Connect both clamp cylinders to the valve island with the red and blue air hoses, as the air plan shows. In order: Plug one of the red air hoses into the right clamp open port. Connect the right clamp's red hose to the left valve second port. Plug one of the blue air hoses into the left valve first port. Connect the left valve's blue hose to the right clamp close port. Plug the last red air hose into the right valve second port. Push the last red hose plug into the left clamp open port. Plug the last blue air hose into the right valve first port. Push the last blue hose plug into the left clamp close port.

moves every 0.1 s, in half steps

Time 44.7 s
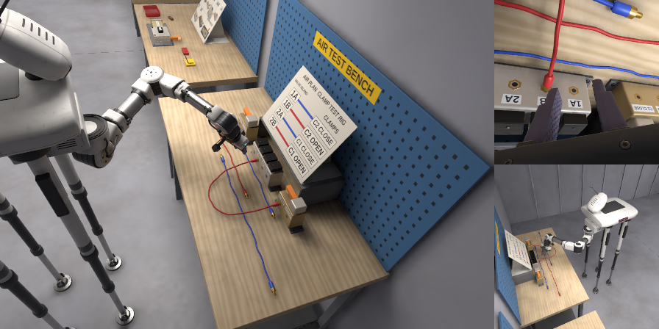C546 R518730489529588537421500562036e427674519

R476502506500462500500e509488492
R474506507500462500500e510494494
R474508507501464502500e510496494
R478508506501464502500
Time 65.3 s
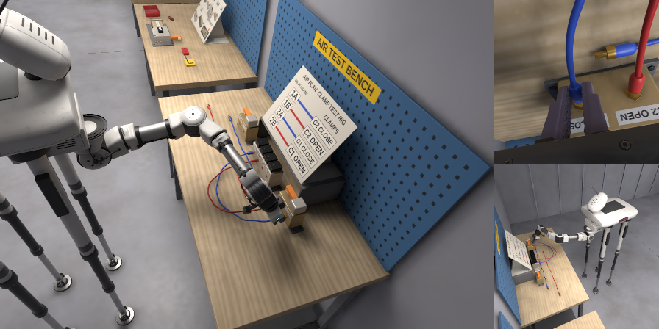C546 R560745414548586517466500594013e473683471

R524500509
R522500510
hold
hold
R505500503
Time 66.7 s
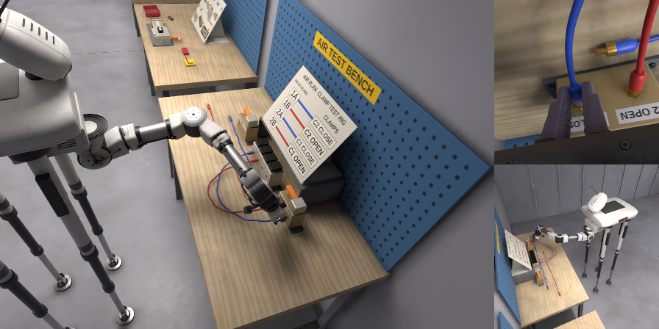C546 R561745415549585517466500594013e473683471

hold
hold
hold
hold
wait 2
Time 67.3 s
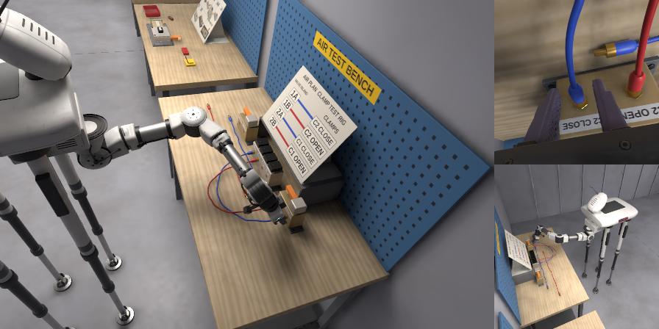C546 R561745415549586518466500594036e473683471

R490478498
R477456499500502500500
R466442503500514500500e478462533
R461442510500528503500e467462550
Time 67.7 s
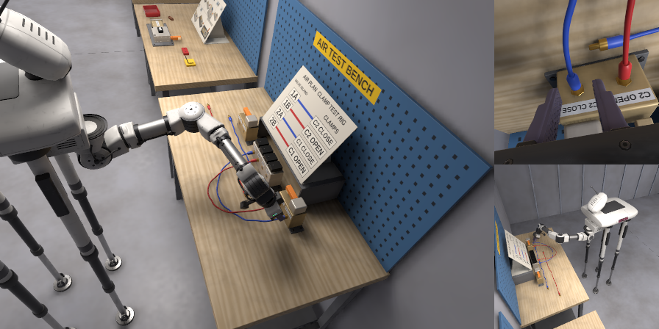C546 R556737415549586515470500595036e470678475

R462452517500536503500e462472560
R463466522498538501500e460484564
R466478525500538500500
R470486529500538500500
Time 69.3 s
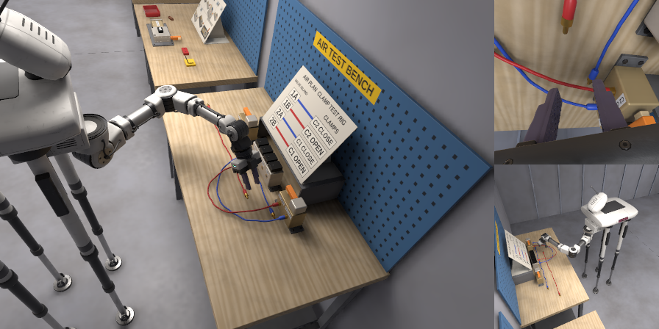C546 R531733442533587463574500567036e439692516

R478524535500540500500e482534513
R479526537500538500500e485536510
R481526530500534500500e492526507
R484528524501528502500
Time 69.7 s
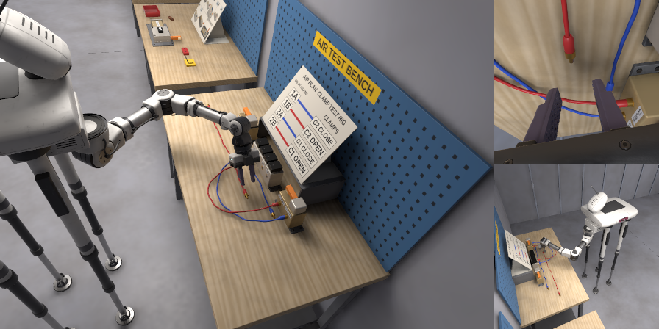C546 R527738450522587455590500543036e436699518

R490530519501520502500
R493528514500510500500
R495518507
R498506501
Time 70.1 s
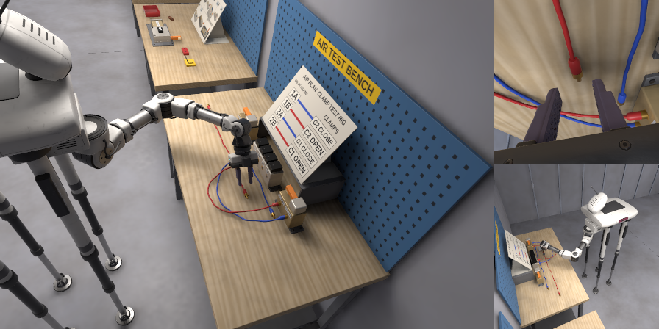C546 R525743453517587454594500535036e435703519

hold
hold
R503522495
R506546489
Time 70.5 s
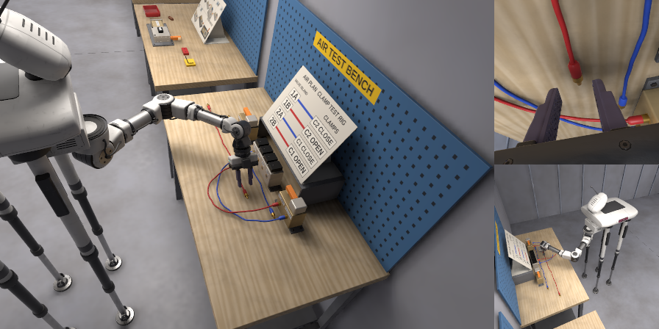C546 R526747452517587454594500535036e435704519

R508554488e508524493
R505546490e506516495
R502534493
R502520496
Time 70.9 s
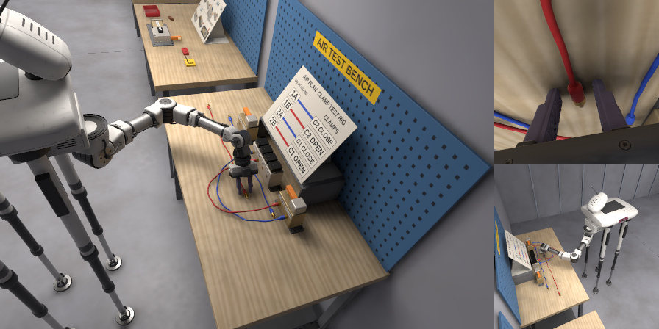C546 R526755450517587454594500535036e436709517

R502508499
hold
hold
R502504499501500502464
R502500499
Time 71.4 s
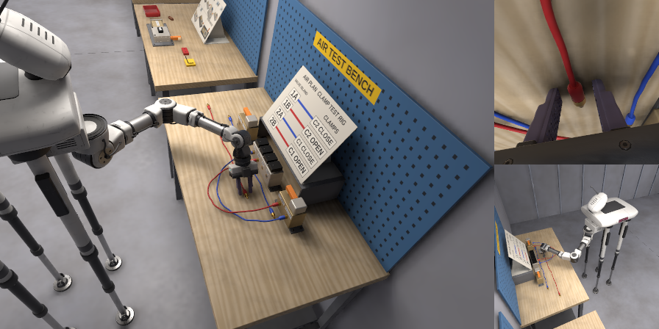C546 R526755450517587454594500535036e436709517

hold
hold
hold
hold
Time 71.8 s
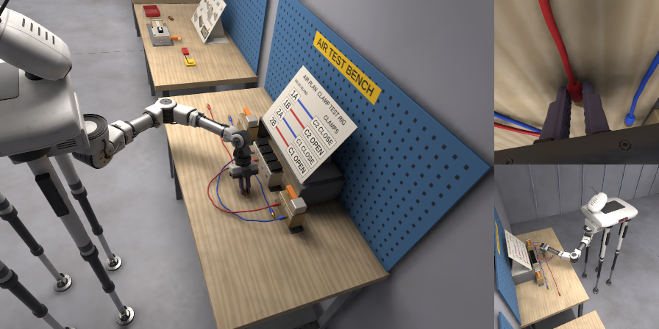C546 R527755450517587454594500535015e437708517

hold
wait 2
R495484504
R490466506500498500500
R487454509500488500500
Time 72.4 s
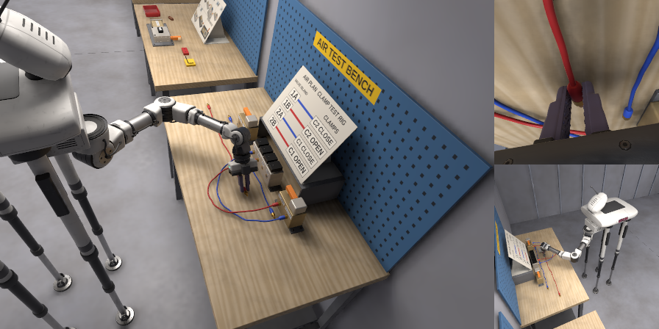C546 R525751451518587454593500537015e435707518

R488452511500476500500e475464517
R491458511500468500500
R492466509500466500500
R495472507500466500500
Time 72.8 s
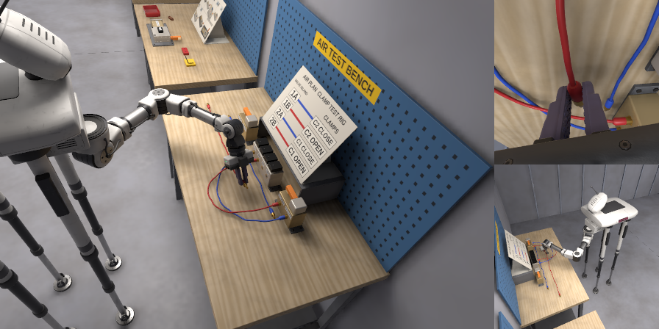C546 R523742453528587460582500558015e430700521

R498476507500464500500
R497482508500464500500e483468507
R498486507500464500500e484466506
R498488507500464500500e493472501
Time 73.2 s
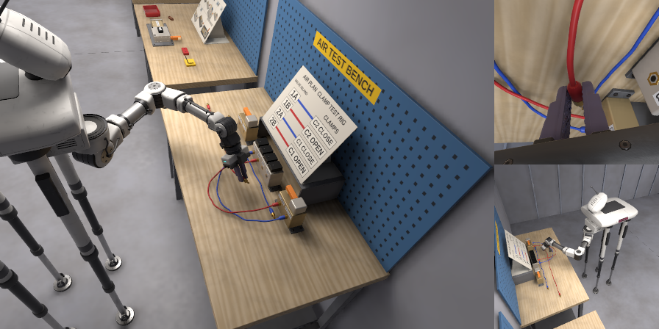C546 R523738454538587469563500578015e427693523

R499490508500464500500e494472500
R501494507500464500500e494470500
R501496507500466500500
R504496507501466502500
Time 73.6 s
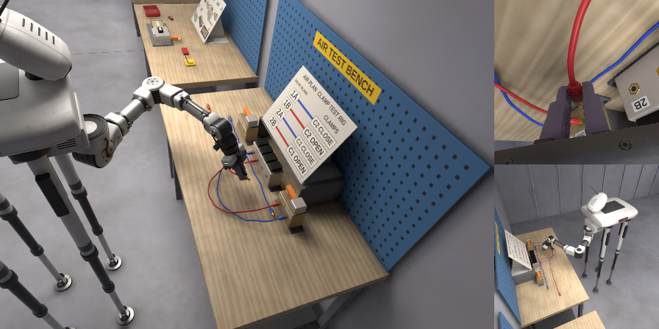C546 R523737456545587480541500591015e425688523

R504498507501464502500
R504500507500464500500
R504502507500464500500
R505504509500464500500e516480488
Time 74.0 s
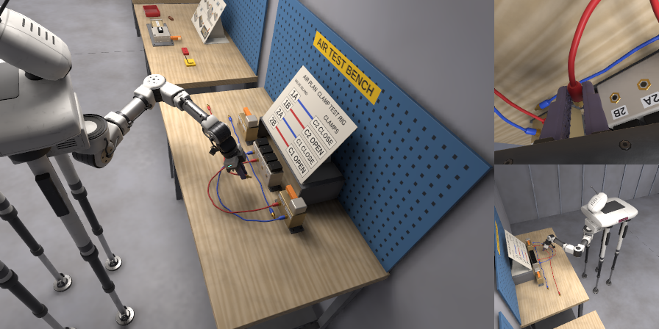C546 R524737458548587493514500599015e428684521

R507504508500464500500e518478487
R508506509500464500500e522486486
R511510509500464500500e524488485
R515512511500464500500
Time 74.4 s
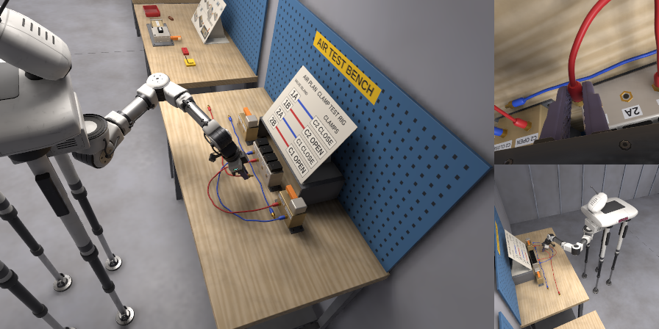C546 R526739460548587506487500599015e432680518

R518512511501466502500
R519516513501472502500
R523518511500478500500
R525520510
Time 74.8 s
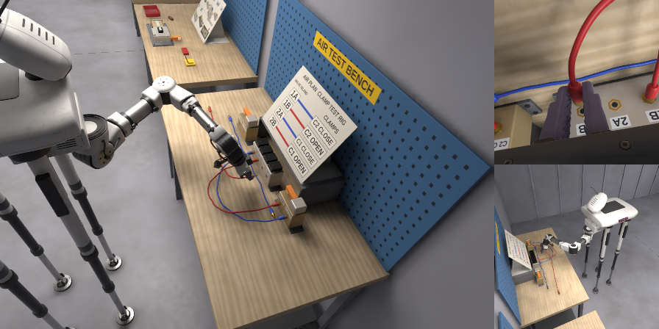C546 R531742462546588516468500595015e438681514

R522516510500496500500
R514508507
hold
R500500500
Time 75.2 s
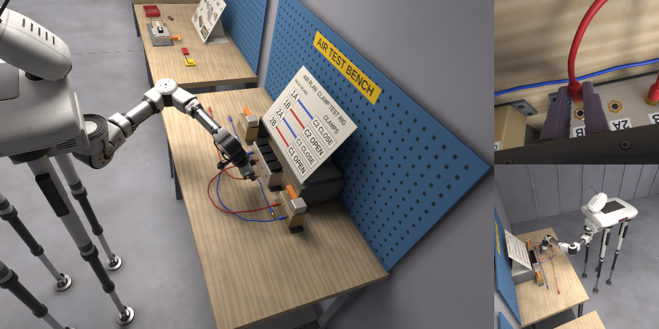C546 R533744463546588516468500595015e440683514

hold
hold
hold
hold
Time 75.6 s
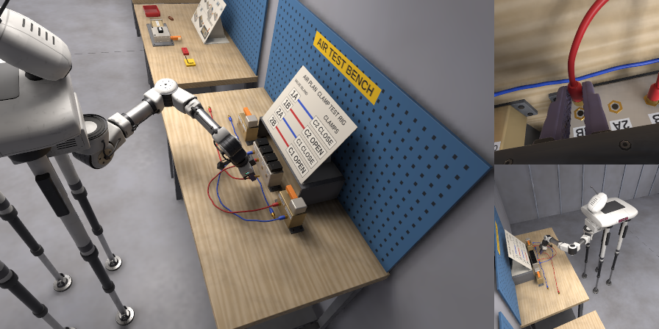C546 R533744463546588516468500595015e440683514

R511502498500498500500
R524504497500496500500
R527504500e518498487
R524500503
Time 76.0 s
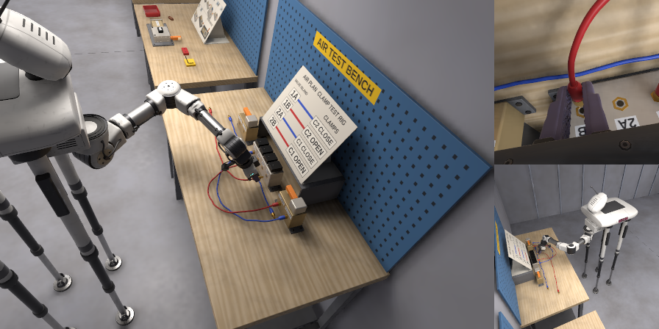C546 R538745463545588517466500594015e443683512

R518498505
R515500505
R514500504
R511500504
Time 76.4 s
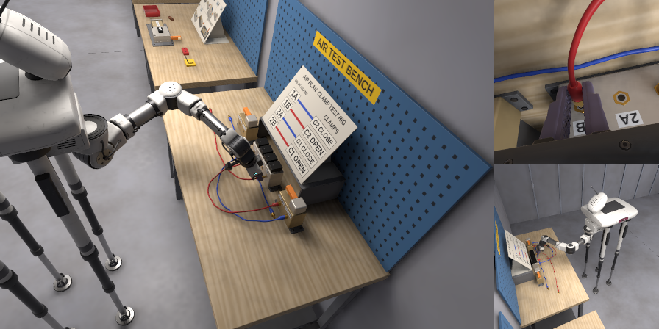C546 R541745464545588517466500594015e445684510

R507498502
R504500502
hold
hold
hold
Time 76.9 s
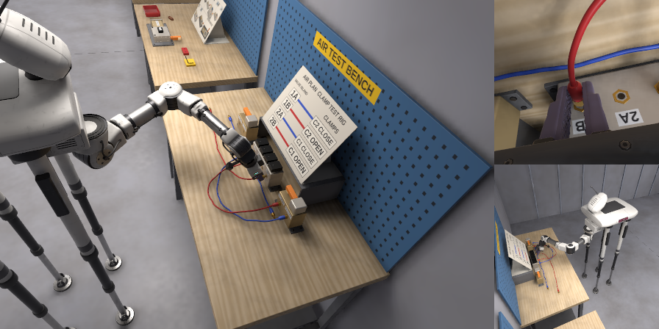C546 R542745464545588517466500594015e445684510

R511500504
R519500507500500497500
R525500510
R524500509502500496500
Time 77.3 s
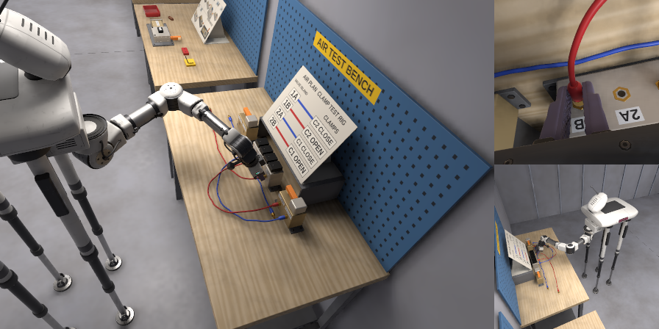C546 R543745465545588516466500594015e446685510

R524500509
hold
R515498505500500494500
hold
R512498505
R505498503500500497500
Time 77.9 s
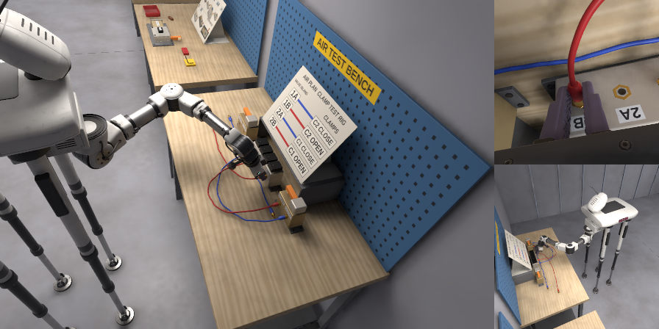C546 R544745465545588517466500594015e446685509

R499500498e494490502
R497500500e494490502
R497498500500500500500e498498501
hold
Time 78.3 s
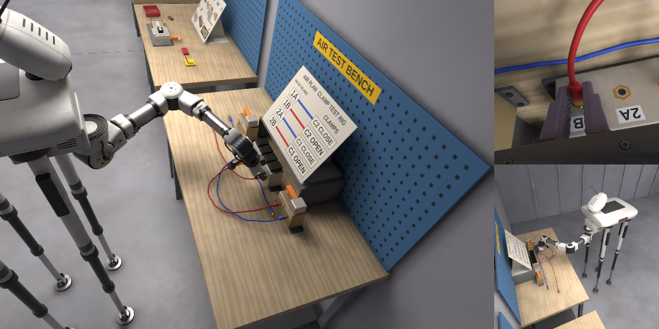C546 R544745465546587517466500594015e446684510

hold
R497500500500500500521
hold
hold
hold
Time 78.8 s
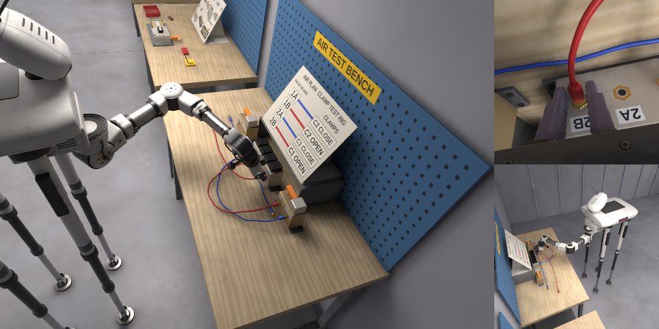C546 R544745465546587516466500594029e446684510

hold
hold
hold
hold
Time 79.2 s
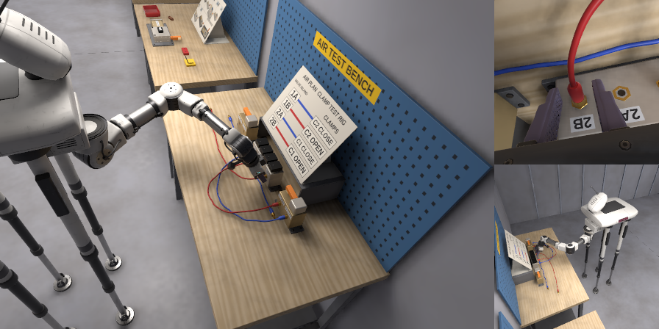C546 R544745465546587516466500594036e446684510

hold
hold
R489478499
R476458506500496500500
